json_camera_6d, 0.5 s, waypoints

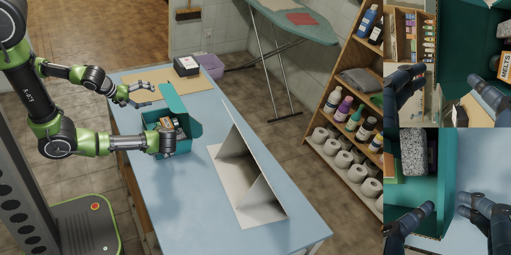R -110 90 1296, 4 45 89, 45 79 -42, 32, tips 0 -27 145, 12 23 146, -12 22 146. L -175 -132 1294, 95 2 31, -23 73 65, 60, tips 0 39 145, 12 -38 146, -12 -38 147. Base. Camera 1025, 6 -72 -69
{"right": {"position": [-0.110, 0.090, 1.296], "rotation": [0.891, -0.422, 0.168, 0.452, 0.789, -0.415], "gripper": 0.032, "thumb": [0.000, -0.027, 0.145], "index": [0.012, 0.023, 0.146], "middle": [-0.012, 0.022, 0.146]}, "left": {"position": [-0.175, -0.132, 1.294], "rotation": [0.213, 0.684, -0.698, -0.228, 0.729, 0.645], "gripper": 0.060, "thumb": [0.000, 0.039, 0.145], "index": [0.012, -0.038, 0.146], "middle": [-0.012, -0.038, 0.147]}, "base": [0.000, 0.000, 0.000]}

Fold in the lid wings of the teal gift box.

{"right": {"position": [-0.107, 0.069, 1.265], "rotation": [0.891, -0.422, 0.168, 0.452, 0.790, -0.415], "gripper": 0.035, "thumb": [0.000, -0.027, 0.145], "index": [0.012, 0.026, 0.147], "middle": [-0.012, 0.025, 0.147]}, "left": {"position": [-0.176, -0.132, 1.294], "rotation": [0.213, 0.684, -0.698, -0.228, 0.729, 0.645], "gripper": 0.060, "thumb": [0.000, 0.039, 0.145], "index": [0.012, -0.038, 0.146], "middle": [-0.012, -0.038, 0.146]}, "base": [0.000, 0.000, 0.000]}
